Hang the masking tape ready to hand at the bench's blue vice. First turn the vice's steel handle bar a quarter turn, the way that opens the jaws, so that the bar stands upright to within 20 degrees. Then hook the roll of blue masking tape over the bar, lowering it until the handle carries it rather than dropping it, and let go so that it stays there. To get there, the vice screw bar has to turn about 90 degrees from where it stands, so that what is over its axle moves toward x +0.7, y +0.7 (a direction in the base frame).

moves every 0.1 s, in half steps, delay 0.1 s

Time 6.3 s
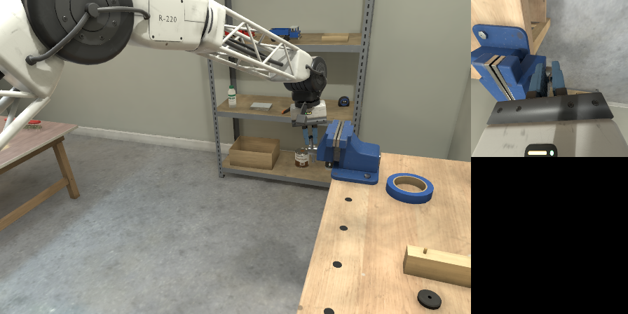C528 R549613478508599487401510513012e447511373

R514488536476496515500
R513494532481496512500
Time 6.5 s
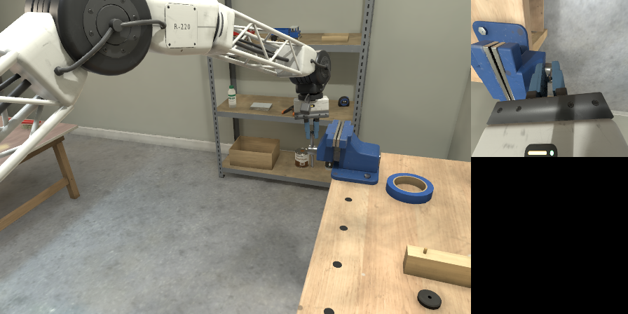C528 R550611481502598478401505511012e451516379

R509498523486498509500
R507502516492498506500
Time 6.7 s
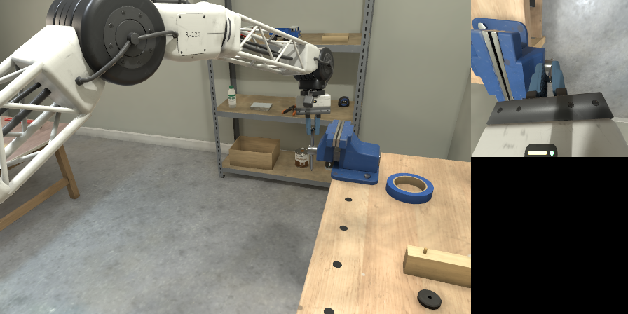C528 R551610484498596473401501511012e453521383

R504502509495500503500
R503504505
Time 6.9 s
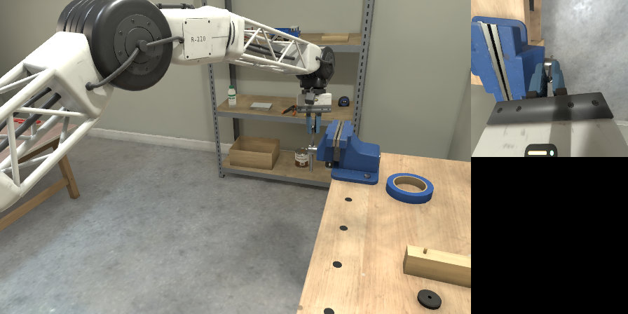C528 R551610485497596471401500511012e454522384

hold
hold
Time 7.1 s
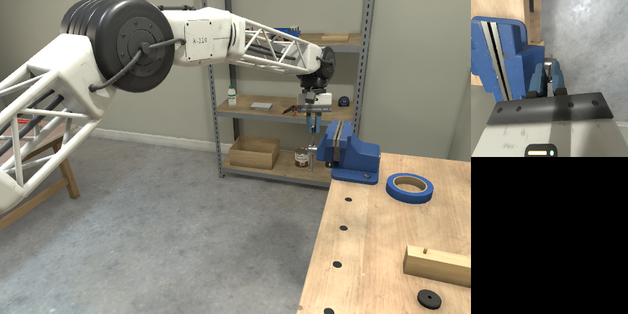C528 R551610485497595470401500511012e455523385

hold
R502504500500498498516
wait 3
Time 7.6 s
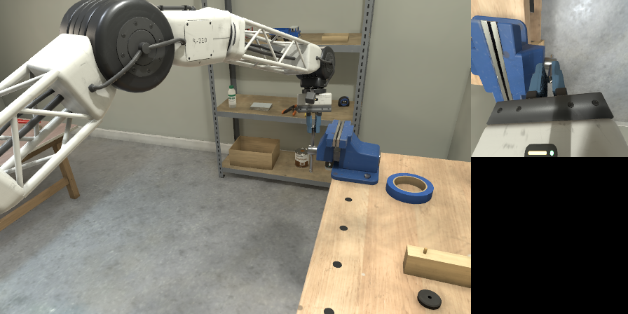C528 R551610485497595470401500510016e455523385

hold
hold
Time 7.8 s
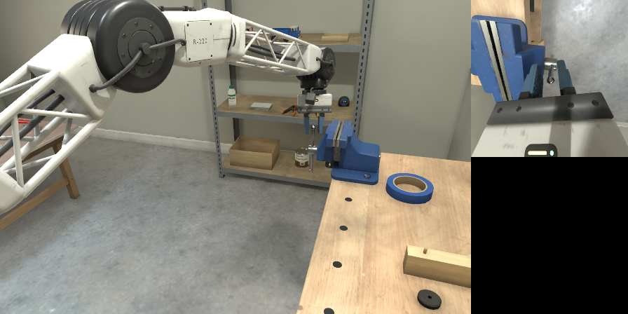C528 R552611485497595470401500510028e455523385

R500484500502500500500
R502462498504498501500
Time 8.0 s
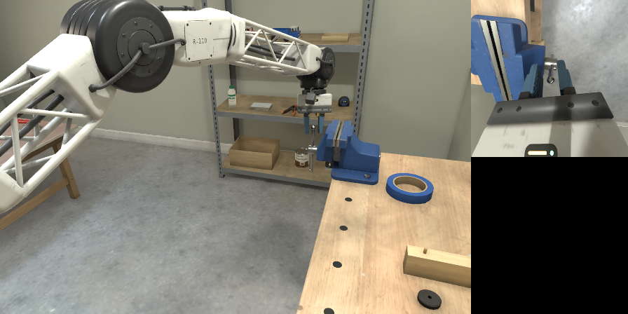C528 R551611485497596471401500510028e455523385

R516448485508494500500
R537456465512490501500
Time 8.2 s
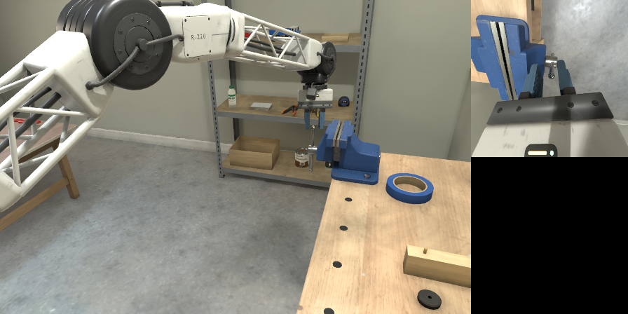C528 R553604484498596473400500508028e454520382

R556474445514486501500
R566490433515486499500
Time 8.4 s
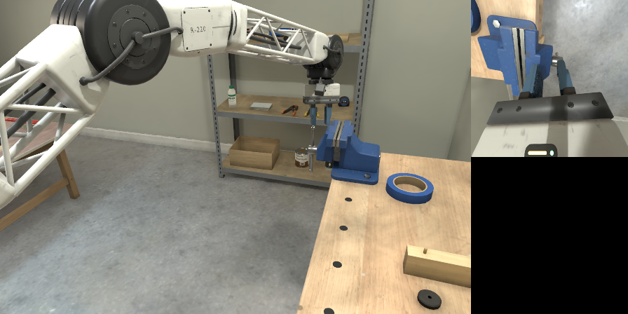C528 R559601478498598478400499503028e455517378

R570502428516486500500
R572506426516488500500
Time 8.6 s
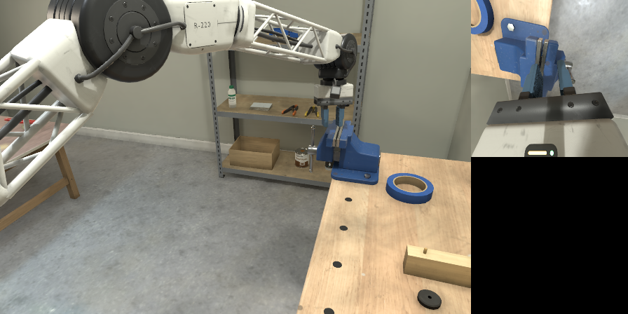C528 R566601471499599484400499498028e458515372

R572506426515488499500
R572508428514486501500
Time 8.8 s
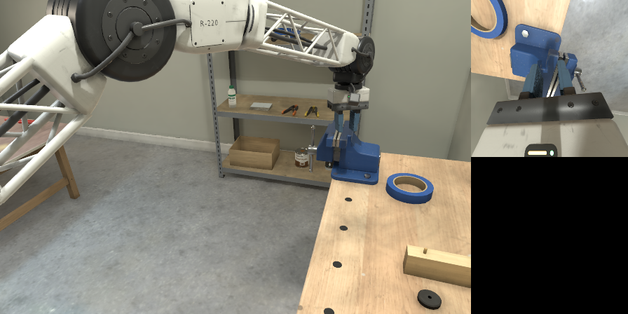C528 R574602463500599489400499494028e461514367

R569512430514488501500
R566522433513490499500
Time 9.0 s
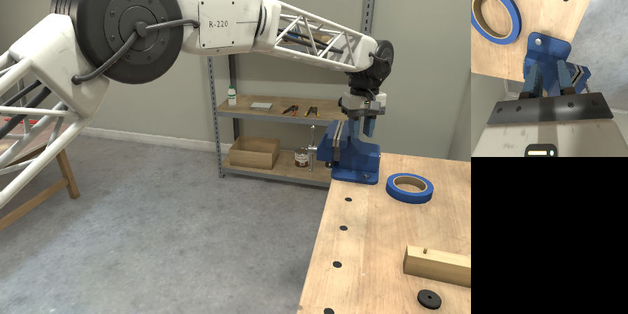C528 R581603456500600495401499489028e464514363

R559536440508492500500
R553544446506494499500
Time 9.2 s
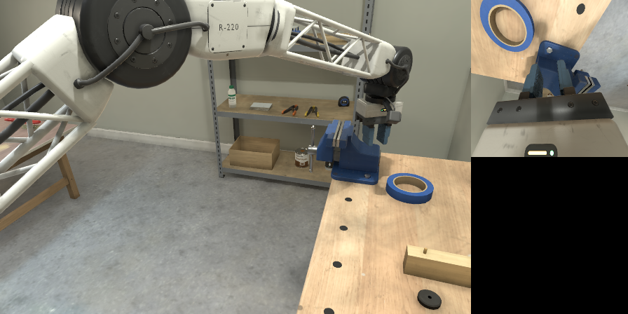C528 R588607449500600498401500486028e467515360

R545548455
R533546464
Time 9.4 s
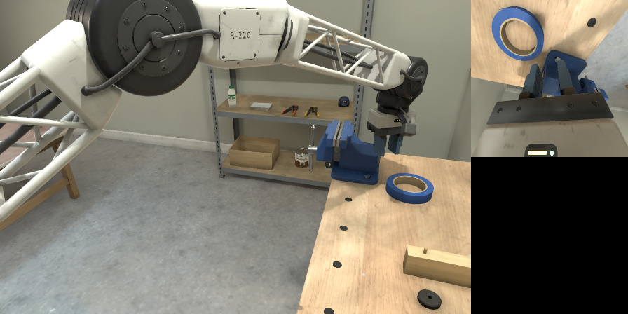C528 R593612444500600500401500484028e470517358

R525540473
R516528483
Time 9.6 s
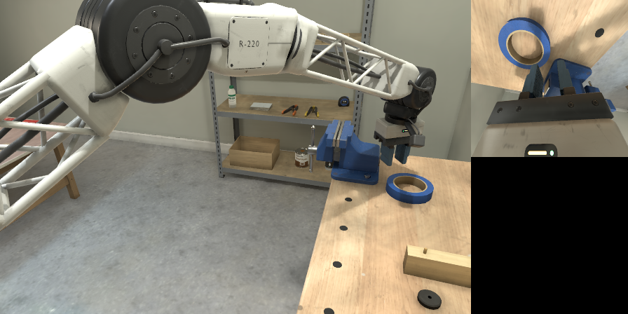C528 R596616441500600500401500484028e473518357

R508516492
hold
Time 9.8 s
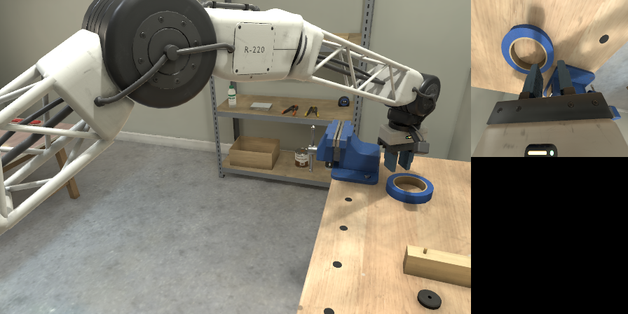C528 R597618440500600499401500484028e474519357

hold
hold
R502522500502500500520
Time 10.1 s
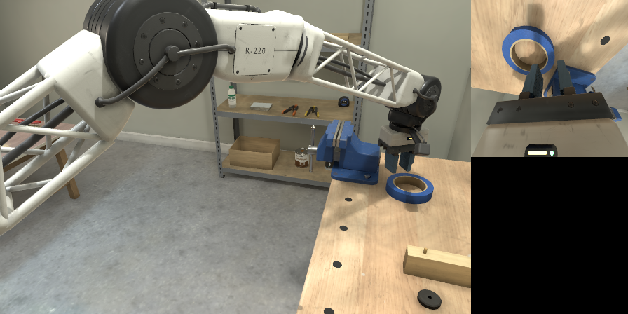C528 R597618440500600499401500484028e474519357

R502544500
R502558498
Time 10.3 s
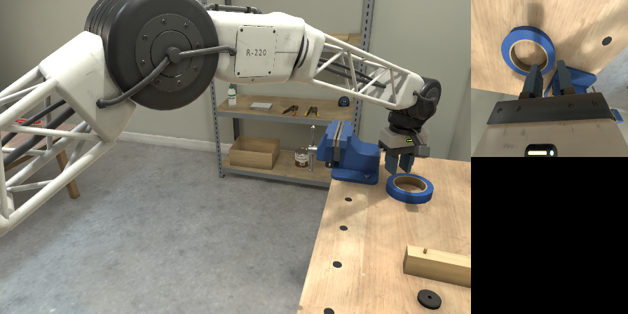C528 R597623440500600500401500484028e475521357

R500552500
R500550500
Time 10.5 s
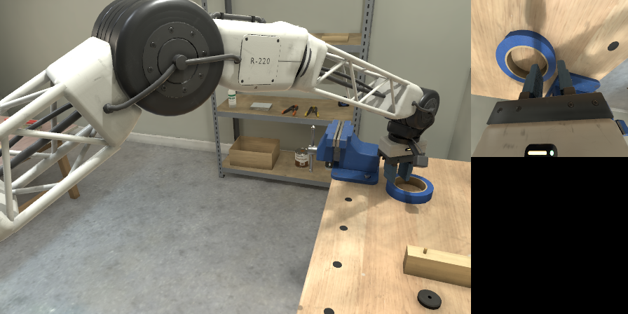C528 R597628440500600500401500484041e476523358

R500542500
R500530498
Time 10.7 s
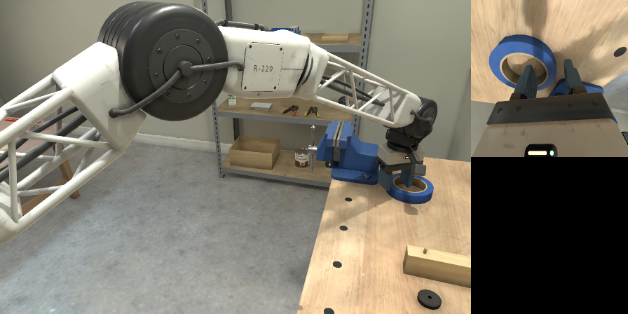C528 R597633440500600500401500484048e477525359

R500520500
R500510500
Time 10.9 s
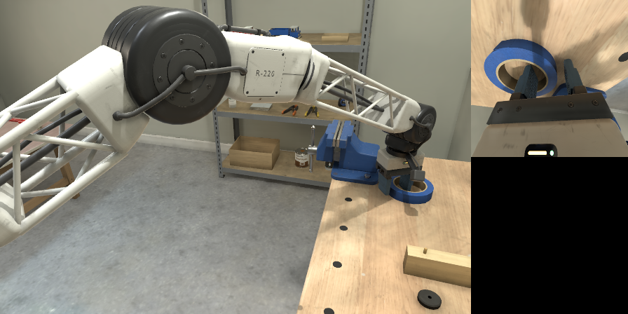C528 R597635440500600500401500484048e477525359

hold
hold
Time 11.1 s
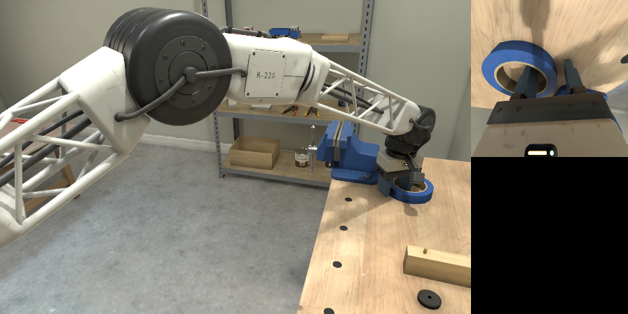C528 R597636440500600500401500484048e477526359

R500500500500500500460
R500500500500500500460
R500500500500500500460
hold
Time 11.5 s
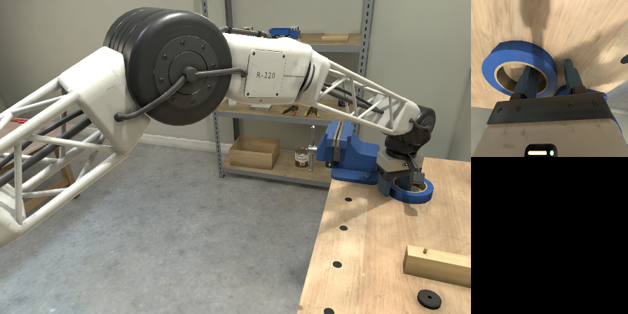C528 R597636440500600500401500484048e477526359

hold
R500500500500500500465
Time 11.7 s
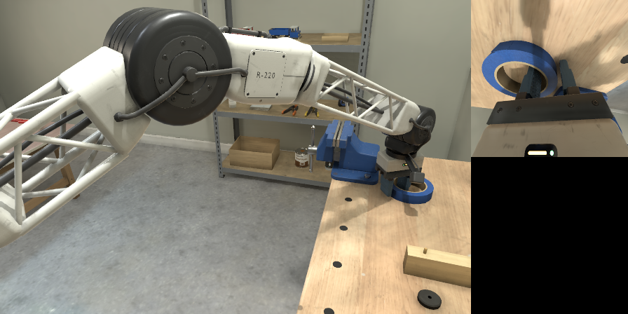C528 R597636440500600500401500484022e477526359

hold
hold
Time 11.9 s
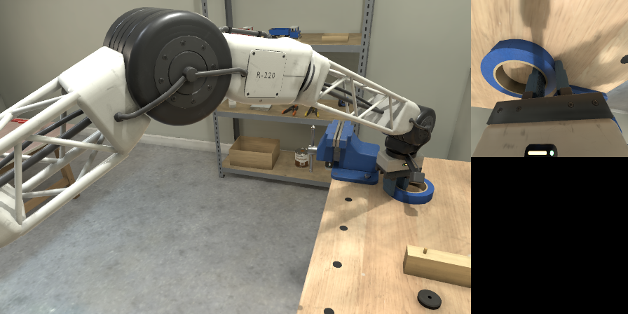C528 R597636440500600500401500484021e477526359

R500496500
R500472500
R498442502
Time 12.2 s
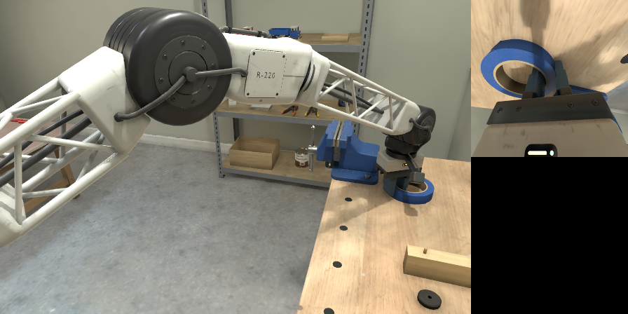C528 R597635440500600500401500484021e477525359

R492414508499504496500
R484402515497508493500
